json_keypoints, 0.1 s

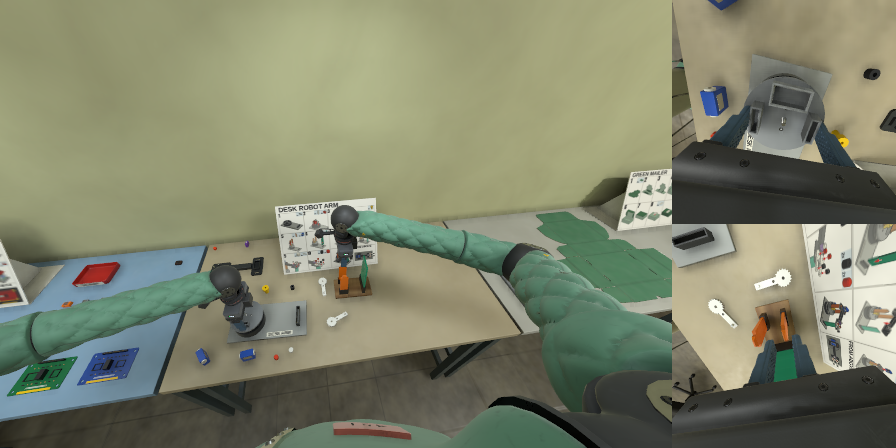R 652 -110 164, 0 0 -100, 100 -4 0, 24. L 536 251 79, 1 0 -100, 100 -4 1, 84. Base. Camera 145 -10 843, 72 -10 -69, -14 -99 0
{"right": {"points": [652.2, -109.6, 284.2, 630.4, -109.0, 164.2, 674.0, -110.5, 164.2]}, "left": {"points": [535.1, 251.4, 198.8, 587.8, 249.4, 79.2, 484.0, 253.4, 78.5]}, "base": [0.0, 0.0, 0.000]}

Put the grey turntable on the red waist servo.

{"right": {"points": [652.6, -109.5, 284.2, 630.8, -108.8, 164.2, 674.3, -110.3, 164.2]}, "left": {"points": [535.2, 251.7, 198.3, 593.3, 249.3, 78.6, 478.5, 253.7, 77.9]}}
